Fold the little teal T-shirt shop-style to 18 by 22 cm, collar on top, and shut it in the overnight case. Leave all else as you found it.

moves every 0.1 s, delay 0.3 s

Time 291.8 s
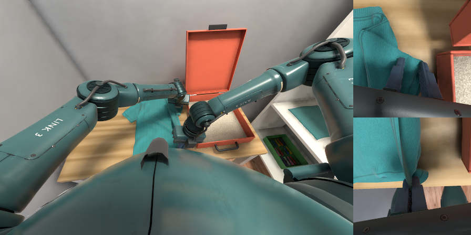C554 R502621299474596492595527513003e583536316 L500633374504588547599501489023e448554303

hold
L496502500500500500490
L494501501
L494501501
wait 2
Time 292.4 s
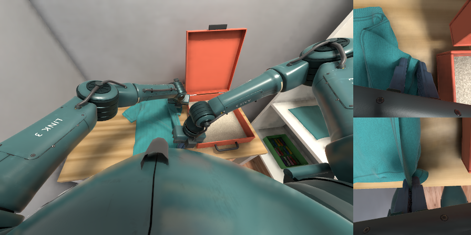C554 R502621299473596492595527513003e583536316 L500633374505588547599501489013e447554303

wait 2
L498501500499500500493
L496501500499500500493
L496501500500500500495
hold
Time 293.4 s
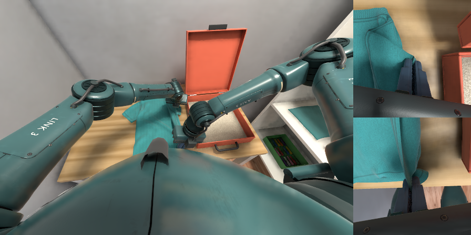C554 R502621299474596492595527513003e583536315 L498633375505588547599500489004e445554303

R501498500 L500494500500499499500
R503496500500500499500 L501488500501499497500
R504495500500500498500 L501484501502498496500
R504496500500500498500 L502484501502498496500e493487503
R504496500500500498500 L503484501501498496500
R504497500499500498500 L503483501501498497500
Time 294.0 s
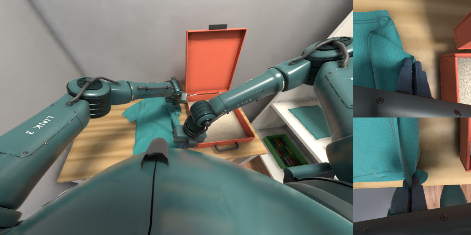C554 R503620299475597492596526513003e583535315 L498629375507587548600497491004e443551304

R504497500499500498500 L503483501501498497500
R504498501500500498500 L503482501501498496500
R504498501500500498500 L503483501501498496500
R504499501500500498500 L503483501501498497500
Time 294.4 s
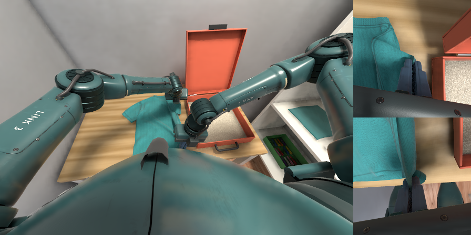C554 R505618299478597491596523513003e584533315 L499622375510586550599492494004e440547304

R505500501500500497500 L504482500501497497500
R505500500501500497500 L504481500501497497500
R505500500501500497500 L505479501501497497500
R505500500 L505478500500497497500
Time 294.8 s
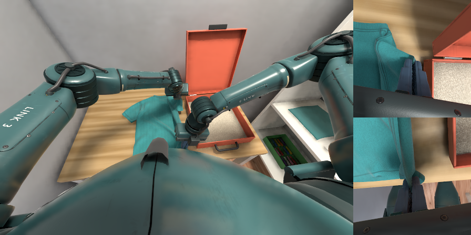C554 R506618299481598491597520513003e584532315 L501615375512585551599488497004e438543305

R506501501500500498500 L505477500500497497500
R506500501500500497500 L505478501501497497500
R506500501500500496500 L505481501501497497500
R506500501500500497500 L505483501500497497500
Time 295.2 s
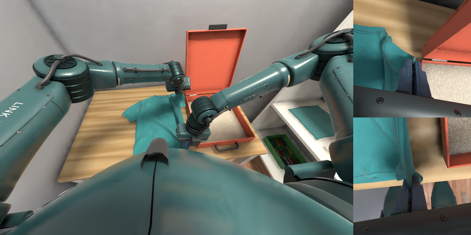C554 R509618299484598492598517513003e584532315 L503606375514584553599483501004e437539305

R506500501501500497500 L505488501500497497500
R506500500501500496500 L506493501500497497500e504495500
R505502500501500496500 L505498501500498497500
R505504501500500496500 L504502501500498497500
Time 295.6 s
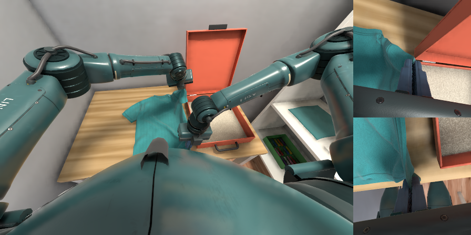C554 R511618300488599493598512513003e584531315 L505599376515583554598479505004e437536305

R505508501500500495500 L503506501500498498500
R505510501501500494500 L503509501500499498500
R504512500501500494500e485502505 L502513500500499497500
R504511500501500494500 L502515500
